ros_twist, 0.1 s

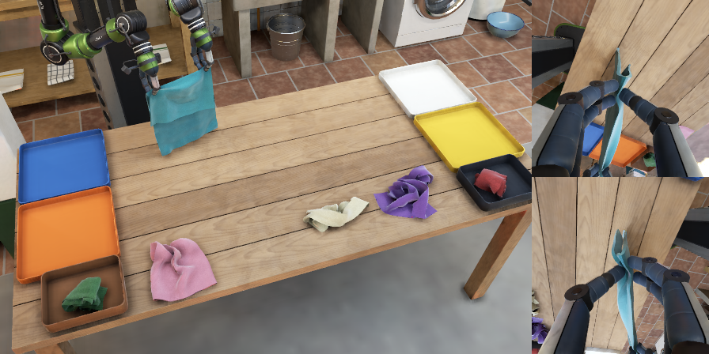R 369 -76 336, 0 0 -100, -100 4 0, 5, tips 0 -2 145, 12 17 147, -12 23 146. L 364 135 339, 1 0 -100, 100 10 1, 1, tips 0 6 146, 12 -11 147, -12 -13 147. Base. Camera 1670 -605 1393, -53 41 -74, 62 79 0

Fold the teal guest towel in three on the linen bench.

right_twist: {linear: {x: 0.119, y: 0.003, z: -0.092}, angular: {x: 0.00, y: 0.00, z: 0.00}}
right_gripper: {position: 0.000}
right_thumb: {thumb_x: 0.000, thumb_y: 0.000, thumb_z: 0.000}
right_index: {index_x: 0.000, index_y: 0.000, index_z: 0.000}
right_middle: {middle_x: 0.000, middle_y: 0.000, middle_z: 0.000}
left_twist: {linear: {x: 0.118, y: 0.001, z: -0.093}, angular: {x: 0.00, y: 0.00, z: 0.00}}
left_gripper: {position: 0.000}
left_thumb: {thumb_x: 0.000, thumb_y: 0.000, thumb_z: 0.000}
left_index: {index_x: 0.000, index_y: 0.000, index_z: 0.000}
left_middle: {middle_x: 0.000, middle_y: 0.000, middle_z: 0.000}
cmd_vel: {linear: {x: 0.000, y: 0.000}, angular: {z: 0.00}}
